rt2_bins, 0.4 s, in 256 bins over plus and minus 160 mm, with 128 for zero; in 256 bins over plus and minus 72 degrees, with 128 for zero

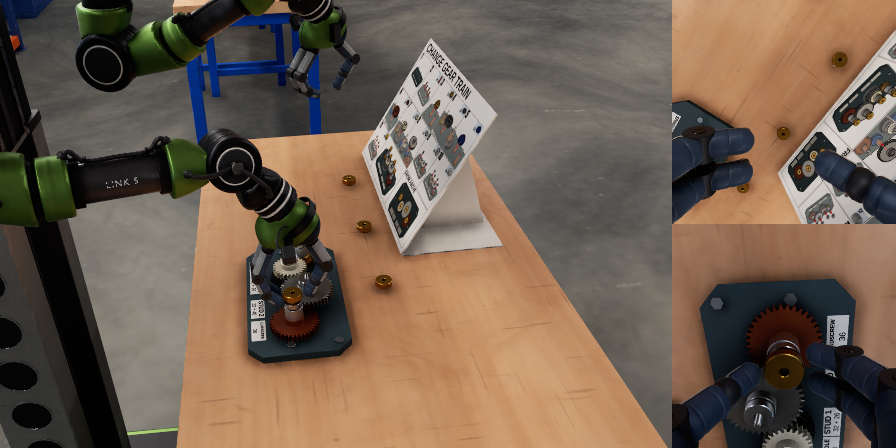R 332 -160 86, 0 0 -100, -100 -7 0, 32, tips 0 -25 145, 12 24 146, -12 24 146. L 418 202 252, 0 0 -100, 85 52 0, 38, tips 0 28 130, 12 -27 130, -12 -27 131. Base. Camera 327 -951 698, 8 84 -53, 99 -10 -2

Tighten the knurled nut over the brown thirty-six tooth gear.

0 128 128 128 128 128 128 206 128 131 128 128 125 128 128 124 128 128 128 128 128 128 128 180 128 128 128 128 128 128 128 128 128 128 128 128
